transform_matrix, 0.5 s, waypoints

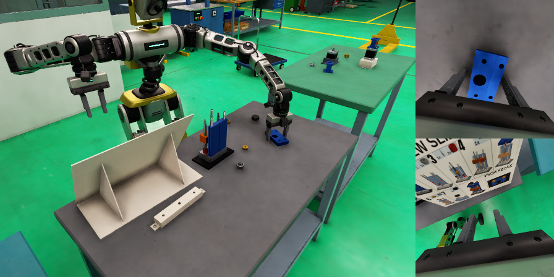R 377 -367 293, 14 0 -99, 0 -100 0, 40. L 559 360 15, 0 0 -100, 27 96 0, 82. Base. Camera 1233 -534 703, -68 49 -55, 59 81 0
right matrix: 0.990 0.004 0.139 0.377 0.004 -1.000 0.001 -0.367 0.139 -0.001 -0.990 0.293; gripper: 0.040
left matrix: -0.963 0.269 -0.001 0.559 0.269 0.963 0.004 0.360 0.002 0.003 -1.000 0.015; gripper: 0.082
base: 0.000 0.000 0.000

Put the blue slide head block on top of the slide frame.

left matrix: -0.963 0.269 -0.002 0.558 0.269 0.963 0.003 0.361 0.003 0.003 -1.000 0.015; gripper: 0.043
